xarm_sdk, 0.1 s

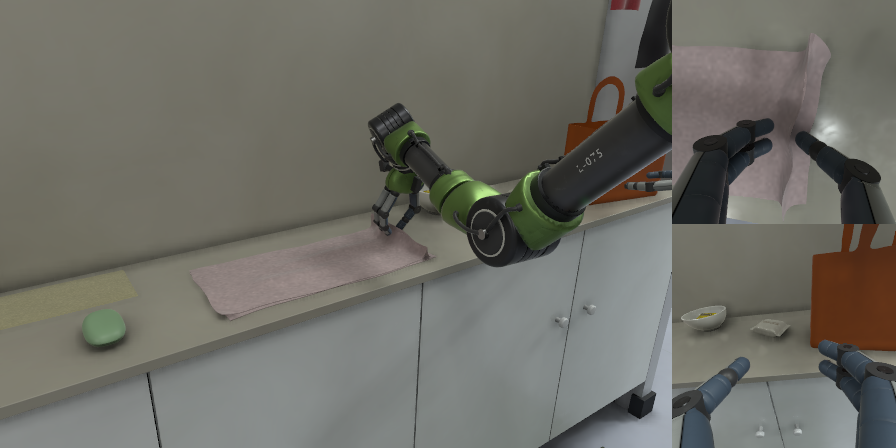R 480 -431 112, 97 0 -24, 0 -100 0, 72, tips 0 -45 145, 12 44 147, -12 44 147. L 714 116 46, 21 11 -97, 0 -99 -11, 22, tips 0 21 145, 12 -19 147, -12 -19 146. Camera -109 766 436, 80 -49 -35, -53 -85 -1
right.set_servo_cartesian([479.6, -430.6, 112.1, -179.4, -76.2, -0.5])
right.set_gripper_position(483)
right.move_thumb(0.0, -44.8, 145.1)
right.move_index(11.5, 43.7, 146.6)
right.move_middle(-11.5, 44.2, 146.7)
left.set_servo_cartesian([713.7, 115.7, 46.3, -173.3, -12.1, -1.5])
left.set_gripper_position(151)
left.move_thumb(0.0, 20.6, 145.3)
left.move_index(11.5, -18.8, 146.9)
left.move_middle(-11.5, -19.0, 146.4)

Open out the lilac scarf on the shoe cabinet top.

right.set_servo_cartesian([479.5, -430.5, 112.2, -179.5, -76.2, -0.5])
right.move_thumb(0.0, -45.0, 145.1)
right.move_index(11.5, 43.5, 146.7)
right.move_middle(-11.5, 43.9, 146.8)
left.set_servo_cartesian([713.6, 115.2, 41.0, -173.3, -12.1, -1.5])
left.move_thumb(0.0, 20.3, 145.2)
left.move_index(11.5, -18.9, 146.3)
